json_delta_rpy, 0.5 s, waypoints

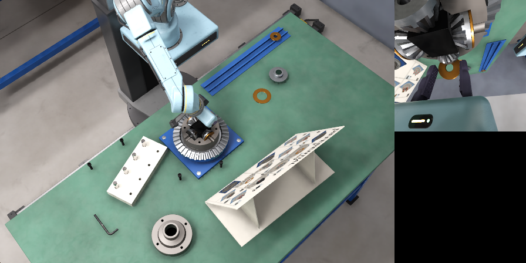R 538 -186 125, 0 45 -90, -100 -1 0, 45. Base. Camera 1175 -712 1453, -39 30 -87, 66 75 -4

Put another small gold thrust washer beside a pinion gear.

{"arm": {"position": {"x": -0.8, "y": -2.6, "z": -4.3}, "rotation": {"roll": 0.7, "pitch": 0.1, "yaw": 0.0}, "grip": 0.54}}
